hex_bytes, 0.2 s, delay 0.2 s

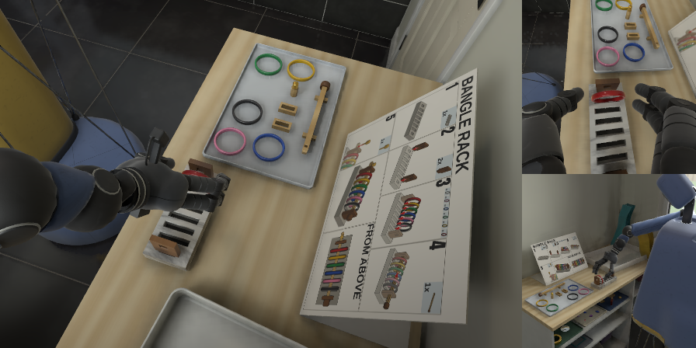R -94 588 332, 32 76 56, 89 -5 -44, 86, tips 0 -55 177, 15 53 178, -15 53 178. Base. Camera 678, 5 86 50, 100 -6 0

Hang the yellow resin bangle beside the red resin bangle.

97C8237E783B79A75E79780082A8008007D58008007D67FA800800800
